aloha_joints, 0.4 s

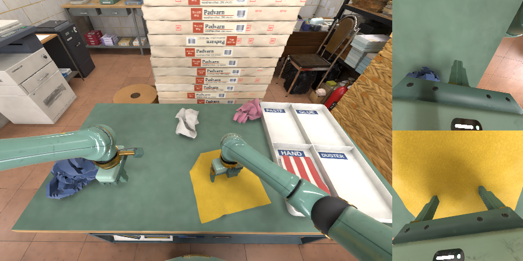R joints 35 18 -53 86 72 -113 69, 425 -117 833, 1 0 -100, 26 -96 0, 95. L joints 72 57 -96 117 94 -88 -1, 367 252 932, 0 0 -100, -100 1 0, 0. Torso joints 422. Base. Head 0 48. Camera 118 0 1458, 67 0 -74, 0 -100 0
[1.261, 0.991, -1.681, 2.045, 1.638, -1.542, -0.009, 0.00, 0.608, 0.319, -0.919, 1.501, 1.255, -1.968, 1.200, 0.86, 0.422, 0.000, 0.000, 0.000, 0.001, 0.836]

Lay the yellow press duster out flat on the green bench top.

[1.262, 0.990, -1.681, 2.044, 1.640, -1.543, -0.010, 0.00, 0.626, 0.323, -0.952, 1.488, 1.263, -1.940, 0.981, 0.86, 0.422, 0.000, 0.000, 0.000, 0.000, 0.836]
